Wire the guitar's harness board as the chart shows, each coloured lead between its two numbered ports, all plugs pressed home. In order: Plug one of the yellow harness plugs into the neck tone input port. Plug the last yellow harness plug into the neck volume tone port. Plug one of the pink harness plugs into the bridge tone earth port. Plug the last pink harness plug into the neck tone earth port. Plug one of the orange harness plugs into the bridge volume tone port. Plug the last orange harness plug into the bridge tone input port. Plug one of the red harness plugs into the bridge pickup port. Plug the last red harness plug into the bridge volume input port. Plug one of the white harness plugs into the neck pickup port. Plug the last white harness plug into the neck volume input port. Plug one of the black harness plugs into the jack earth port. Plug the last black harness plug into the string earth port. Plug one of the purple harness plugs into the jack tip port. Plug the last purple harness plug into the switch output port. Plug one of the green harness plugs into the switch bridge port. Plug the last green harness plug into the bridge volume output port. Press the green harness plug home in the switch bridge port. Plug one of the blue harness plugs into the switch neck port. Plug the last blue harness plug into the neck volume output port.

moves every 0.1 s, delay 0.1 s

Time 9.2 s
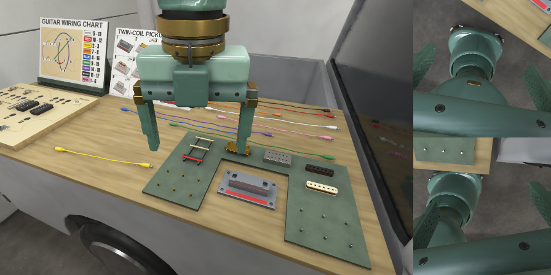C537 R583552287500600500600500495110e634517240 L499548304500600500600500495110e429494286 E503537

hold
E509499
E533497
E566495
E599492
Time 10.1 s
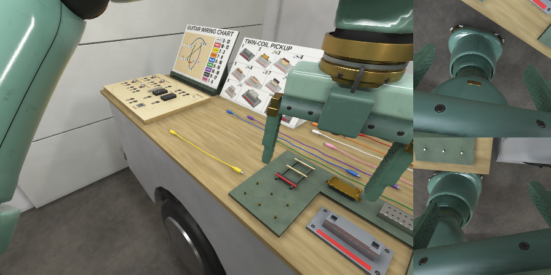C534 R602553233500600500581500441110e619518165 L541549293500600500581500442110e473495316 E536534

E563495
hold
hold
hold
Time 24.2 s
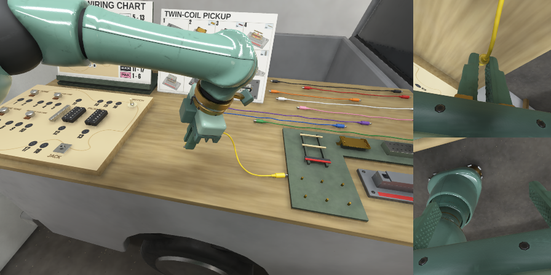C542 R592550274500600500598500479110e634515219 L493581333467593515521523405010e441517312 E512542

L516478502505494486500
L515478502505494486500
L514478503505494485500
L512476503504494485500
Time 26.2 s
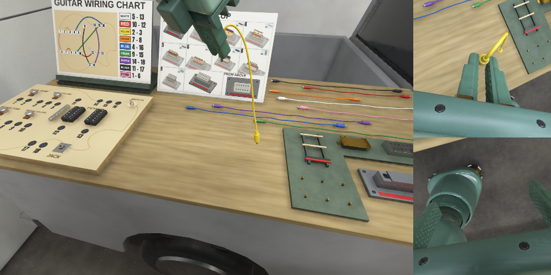C542 R592549273500600500598500479110e634515219 L509532338542582539568500427010e418510305 E512542

hold
L500499499
hold
hold
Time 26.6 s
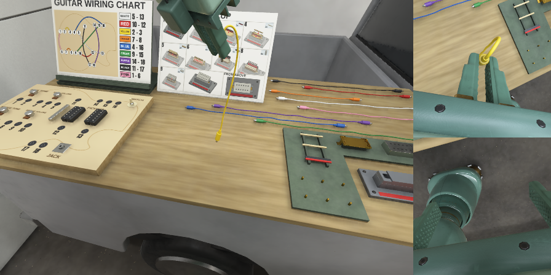C542 R592549273500600500598500479110e634515219 L509532338542582539568500427010e418510305 E512542

hold
hold
hold
hold
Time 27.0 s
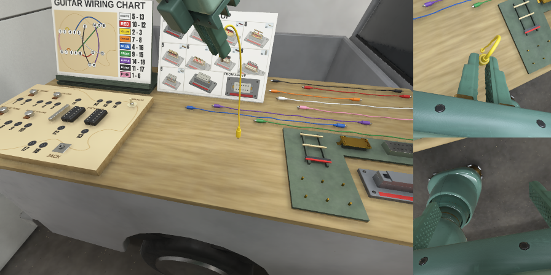C542 R592549273500600500598500479110e634515219 L509532338542582539568500427010e418509305 E512542

hold
hold
hold
hold
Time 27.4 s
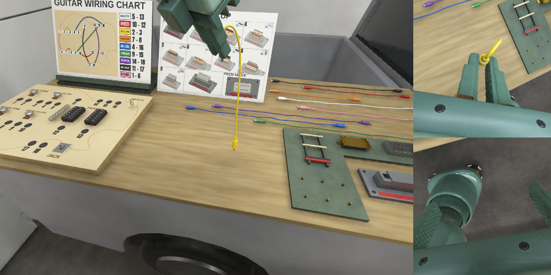C542 R592549273500600500598500479110e634515219 L509532338542582539568500427010e418509305 E512542

hold
hold
hold
hold
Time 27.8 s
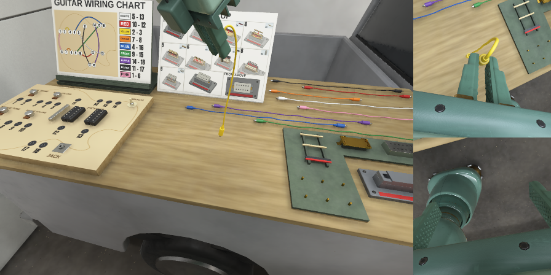C542 R592549273500600500598500479110e634515219 L509532338542582539568500427010e418510305 E512542

hold
hold
hold
hold
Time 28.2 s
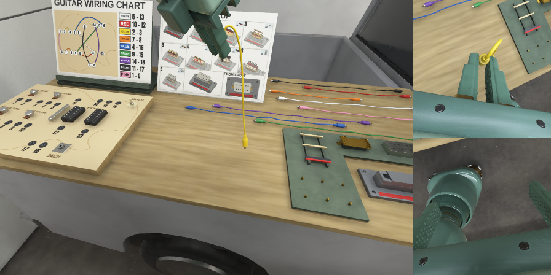C542 R592549273500600500598500479110e634515219 L509532338542582539568500427010e418510305 E512542

hold
hold
hold
hold
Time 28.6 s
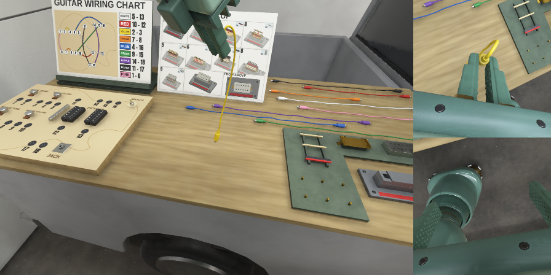C542 R592549273500600500598500479110e634515219 L509532338542582539568500427010e418510305 E512542

hold
hold
hold
hold
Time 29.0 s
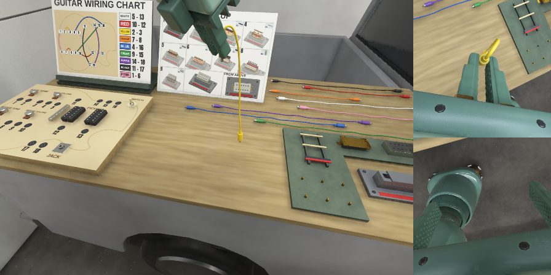C542 R592549273500600500598500479110e634515219 L509532338542582539568500427010e418510305 E512542

hold
hold
hold
hold
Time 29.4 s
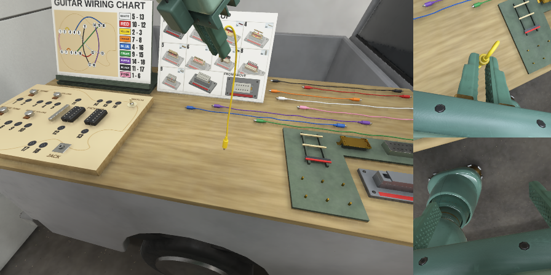C542 R592549273500600500598500479110e634515219 L509532338542582539568500427010e418510305 E512542

hold
hold
hold
hold
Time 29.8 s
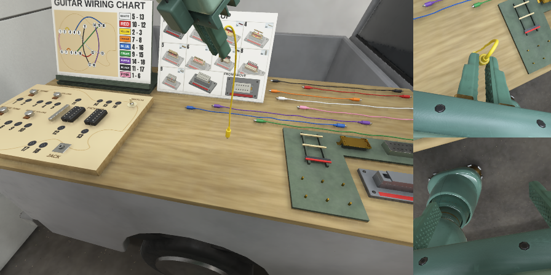C542 R592549273500600500598500479110e634515219 L509532338542582539568500427010e418510305 E512542

hold
hold
hold
hold
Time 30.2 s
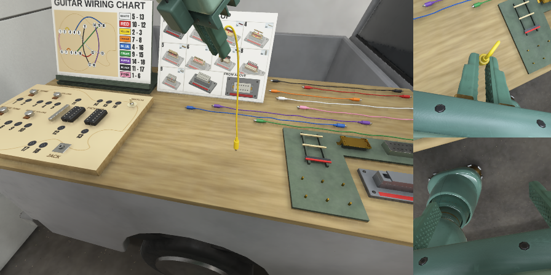C542 R592549273500600500598500479110e634515219 L509532338542582539568500427010e418510305 E512542

hold
hold
hold
hold
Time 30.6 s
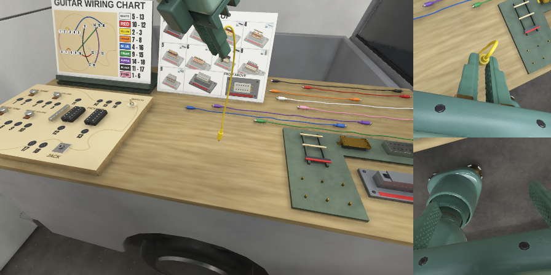C542 R592549273500600500598500479110e634515219 L509532338542582539568500427010e418510305 E512542

hold
hold
hold
hold
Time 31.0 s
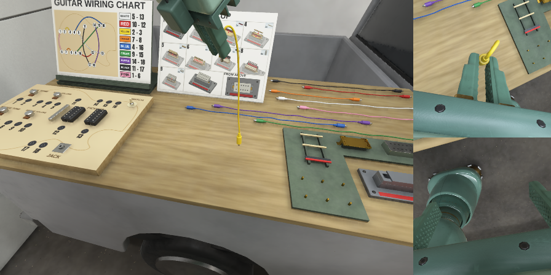C542 R592549273500600500598500479110e634515219 L509532338542582539568500427010e418510305 E512542

hold
hold
hold
hold
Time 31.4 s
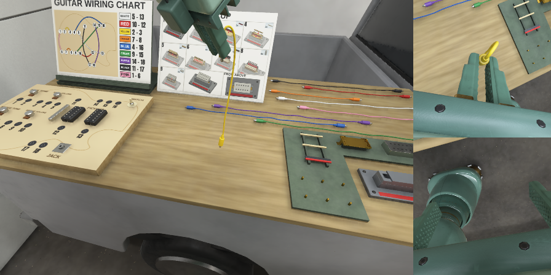C542 R592549273500600500598500479110e634515219 L509532338542582539568500427010e418510305 E512542

hold
hold
hold
hold
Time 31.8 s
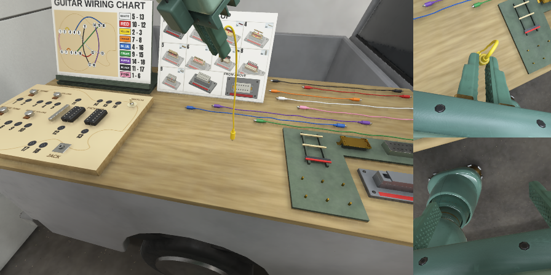C542 R592549273500600500598500479110e634515219 L509532338542582539568500427010e418510305 E512542

hold
hold
hold
hold
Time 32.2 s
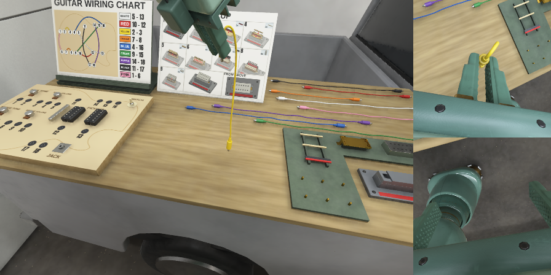C542 R592549273500600500598500479110e634515219 L509532338542582539568500427010e418510305 E512542

hold
hold
hold
hold
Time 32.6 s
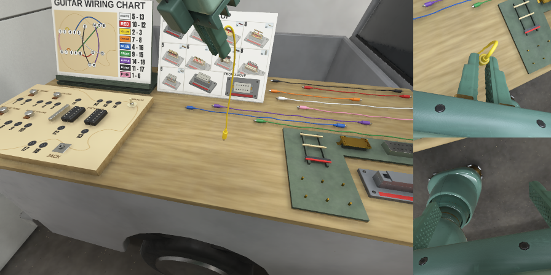C542 R592549273500600500598500479110e634515219 L509532338542582539568500427010e418510305 E512542

hold
hold
hold
hold
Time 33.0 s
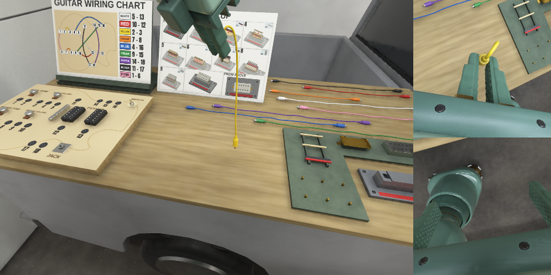C542 R592549273500600500598500479110e634515219 L509532338542582539568500427010e418510305 E512542

hold
hold
hold
hold
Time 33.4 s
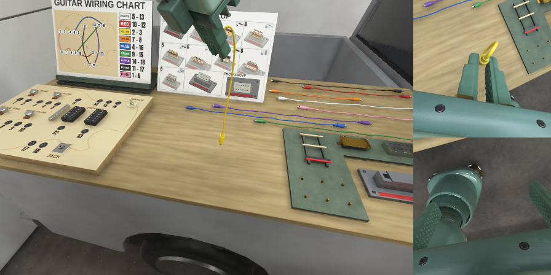C542 R592549273500600500598500479110e634515219 L509532338542582539568500427010e418510305 E512542

hold
hold
hold
hold
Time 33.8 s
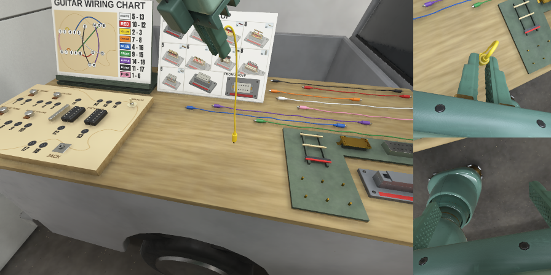C542 R592549273500600500598500479110e634515219 L509532338542582539568500427010e418510305 E512542

hold
hold
hold
hold
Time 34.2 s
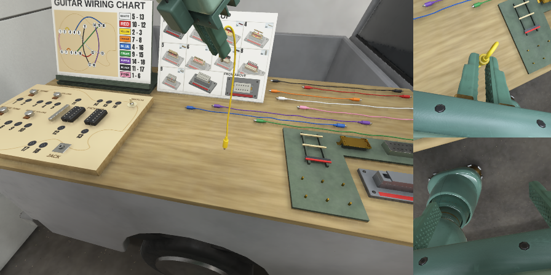C542 R592549273500600500598500479110e634515219 L509532338542582539568500427010e418510305 E512542

hold
hold
hold
hold
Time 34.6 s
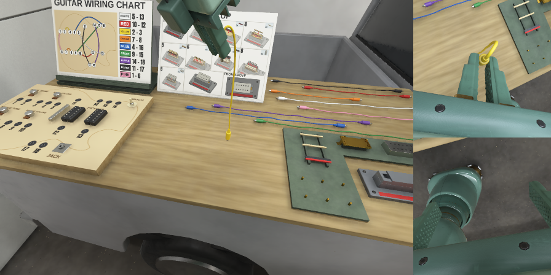C542 R592549273500600500598500479110e634515219 L509532338542582539568500427010e418510305 E512542

hold
hold
hold
hold
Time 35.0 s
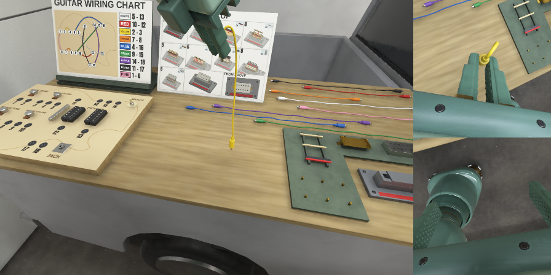C542 R592549273500600500598500479110e634515219 L509532338542582539568500427010e418510305 E512542

hold
hold
hold
hold
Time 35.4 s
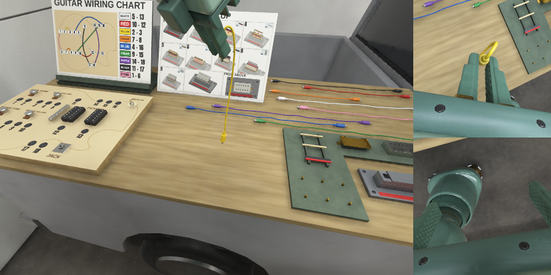C542 R592549273500600500598500479110e634515219 L509532338542582539568500427010e418510305 E512542

hold
hold
hold
hold
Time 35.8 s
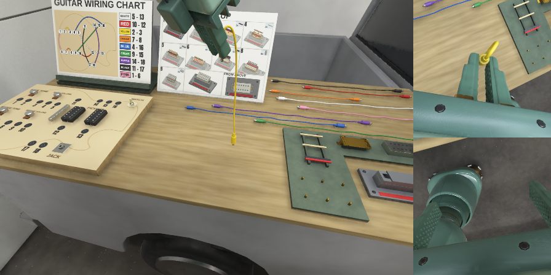C542 R592549273500600500598500479110e634515219 L509532338542582539568500427010e418510305 E512542

hold
hold
hold
hold
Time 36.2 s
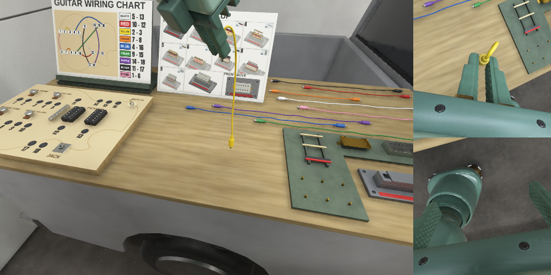C542 R592549273500600500598500479110e634515219 L509532338542582539568500427010e418510305 E512542

hold
hold
hold
hold
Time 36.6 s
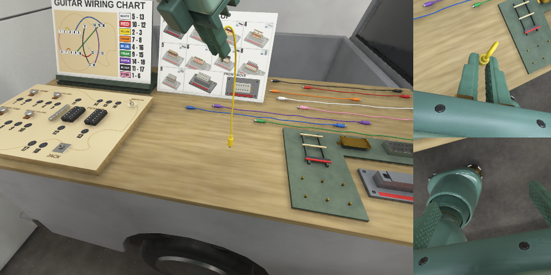C542 R592549273500600500598500479110e634515219 L509532338542582539568500427010e418510305 E512542

hold
hold
hold
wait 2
R499501504501500499500
